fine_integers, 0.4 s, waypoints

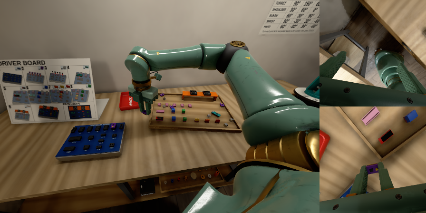R 501 -217 92, 0 0 -100, -92 -38 1, 23. L 452 359 237, 0 0 -100, 0 -100 0, 110. Base. Head -38 40. Camera 182 -52 412, 61 -47 -64, -61 -79 0
50088,-21735,9224,26059,-17446,-21,2303,45151,35900,23666,-31402,-18,4,11000,0,0,0,-6573,6965

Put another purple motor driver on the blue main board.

54193,-10518,9137,19403,-24724,-46,3,45150,35930,23658,-31417,-19,2,11000,7,12,0,-6568,6963
